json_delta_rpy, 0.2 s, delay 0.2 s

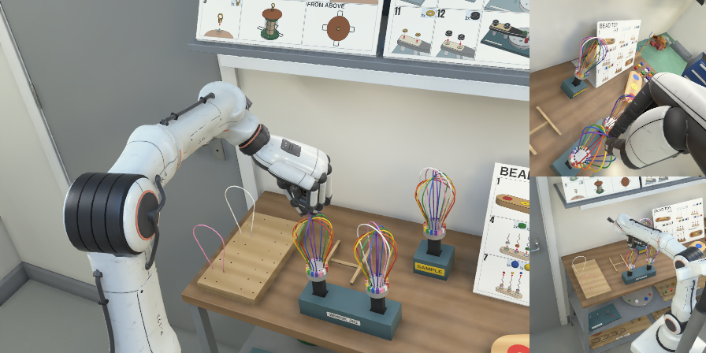R 538 -179 280, 3 0 -100, -1 -100 0, 0, tips 22 55 176, 23 75 178, 9 62 97, -14 58 86, -31 57 78. Base. Camera -477 -362 1098, 79 21 -57, 15 -98 -14

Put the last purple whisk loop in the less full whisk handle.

{"arm": {"position": {"x": -0.5, "y": 0.3, "z": -1.2}, "thumb": {"thumb_x": -0.2, "thumb_y": -2.4, "thumb_z": 0.2}, "index": {"index_x": -0.1, "index_y": 1.0, "index_z": 0.2}}}
